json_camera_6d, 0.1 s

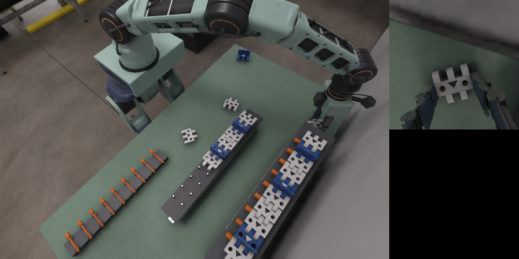R 448 -21 744, 17 47 86, -15 88 -45, 55. Base. Camera 708, -8 -47 -88
{"arm": {"position": [0.448, -0.021, 0.744], "rotation": [0.973, 0.057, -0.223, -0.155, 0.878, -0.452], "gripper": 0.055}, "base": [0.000, 0.000, 0.000]}

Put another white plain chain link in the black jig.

{"arm": {"position": [0.446, -0.028, 0.730], "rotation": [0.973, 0.056, -0.224, -0.155, 0.878, -0.452], "gripper": 0.044}, "base": [0.000, 0.000, 0.000]}
